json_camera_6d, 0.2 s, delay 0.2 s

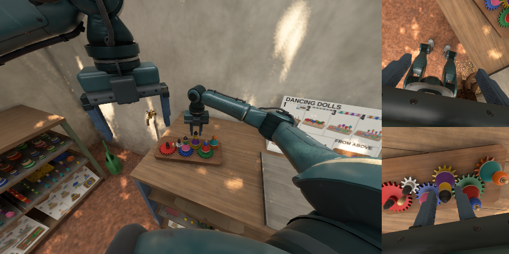R 26 30 644, 0 79 62, 100 2 -2, 31. L -112 -1 276, 0 78 62, 92 -24 30, 110. Base. Camera 548, 0 -78 -62
{"right": {"position": [0.026, 0.030, 0.644], "rotation": [0.028, -0.618, 0.786, 1.000, 0.016, -0.023], "gripper": 0.031}, "left": {"position": [-0.112, -0.001, 0.276], "rotation": [-0.388, -0.572, 0.723, 0.922, -0.241, 0.304], "gripper": 0.110}, "base": [0.000, 0.000, 0.000]}

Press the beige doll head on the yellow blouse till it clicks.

{"right": {"position": [0.025, 0.032, 0.646], "rotation": [0.027, -0.618, 0.786, 1.000, 0.016, -0.022], "gripper": 0.000}, "left": {"position": [-0.112, 0.000, 0.276], "rotation": [-0.387, -0.572, 0.723, 0.922, -0.241, 0.304], "gripper": 0.110}, "base": [0.000, 0.000, 0.000]}
